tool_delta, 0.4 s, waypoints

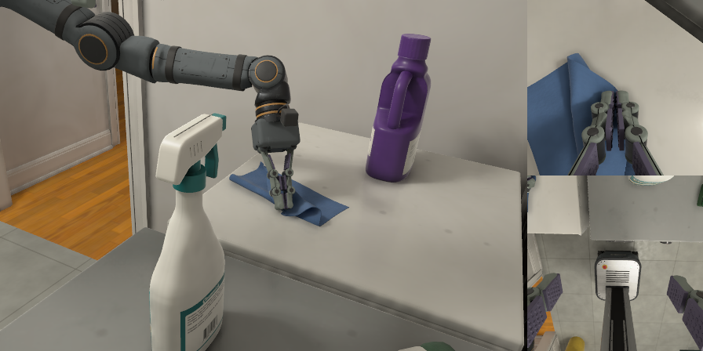R -152 73 565, 0 100 0, -44 0 -90, 106. L 64 411 744, 17 82 -55, -96 0 -29, 2. Camera 432, 3 44 90, 100 -7 0

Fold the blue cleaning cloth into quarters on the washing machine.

R501499501 L499497499500499500499
